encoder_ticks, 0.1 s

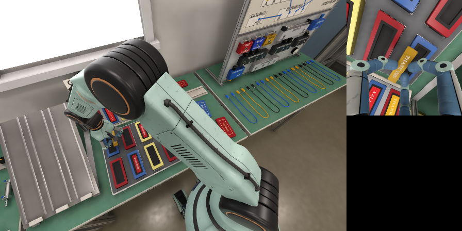R joints -35 40 91 -10 46 -46, 431 305 878, 0 -6 -100, 2 100 -6, 19, tips 0 -22 133, 13 9 132, -13 9 132. Torso joints 278. Base. Head -28 56. Camera 35 177 1516, 49 -26 -83, -47 -88 0
1646,2499,3085,1931,2568,1523,19,0,-22,133,13,9,132,-13,9,132,278,0,0,2048,1729,2685

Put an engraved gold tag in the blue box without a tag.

1626,2522,3051,1934,2578,1538,18,0,-20,132,13,8,132,-13,8,132,278,0,0,2048,1729,2685
